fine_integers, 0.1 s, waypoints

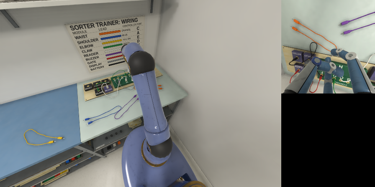R 552 -116 126, -10 -21 -97, 40 89 -23, 26, tips 0 28 102, 15 8 146, -15 8 147. Base. Camera 9 117 654, 57 -28 -77, -44 -90 0
55234,-11556,12599,-6516,-30029,3497,2551,0,2821,10242,1478,831,14640,-1493,833,14654,0,0,0

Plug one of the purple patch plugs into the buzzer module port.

53350,-9316,12203,-3490,-30289,5648,2532,0,2811,10248,1468,826,14642,-1484,764,14610,-4,-19,0
